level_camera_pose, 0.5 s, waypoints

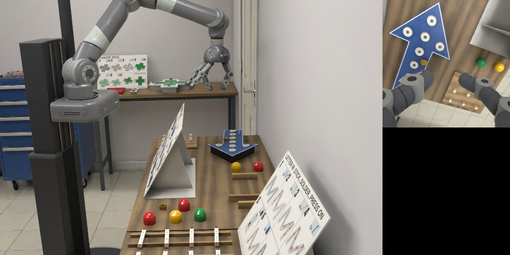R 101 365 1912, -2 100 0, -96 -2 -29, 33, tips 0 -30 176, 30 125 157, 0 27 178, -30 124 157. Base. Camera 700, -1 28 96, 100 3 0
R525591728498600500404498471033t500500500i500500500m500500500r500500500 B500500500

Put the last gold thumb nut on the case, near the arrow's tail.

R505588683497600499406497467033i500501500r500499501
